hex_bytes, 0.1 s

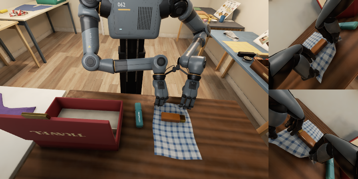R 163 533 459, 1 100 0, 7 0 -100, 0, tips 16 37 125, 24 50 125, 6 49 125, -13 48 121. L 286 532 466, -1 100 0, 28 0 96, 35, tips 16 -20 123, 26 -72 125, 6 -71 125, -15 -72 121. Base. Camera 582, 2 69 73, 100 -3 0

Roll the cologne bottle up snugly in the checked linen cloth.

800800800800800800FFF80080080080080080080080080080080080081A829800800800800932800800800800800800800800800800800800800800800
